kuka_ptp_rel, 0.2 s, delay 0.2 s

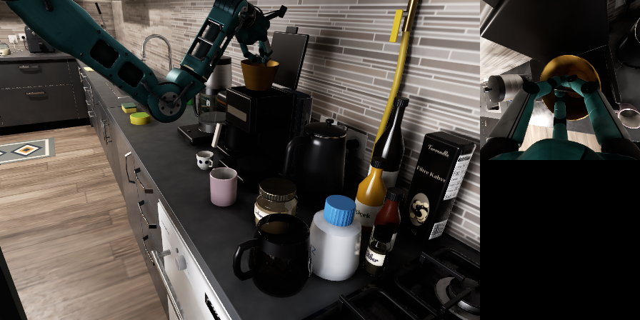R joints -6 40 104 33 -68 155, 675 155 1290, 57 34 -75, -56 -51 -65, 0, tips 0 -6 153, 7 4 154, -6 3 153. Torso joints 832. Camera 127 -669 1407, 46 78 -42, 87 -49 3

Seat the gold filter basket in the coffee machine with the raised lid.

PTP_REL {A1 -0.77, A2 1.18, A3 -3.97, A4 -2.04, A5 -2.58, A6 0.11}
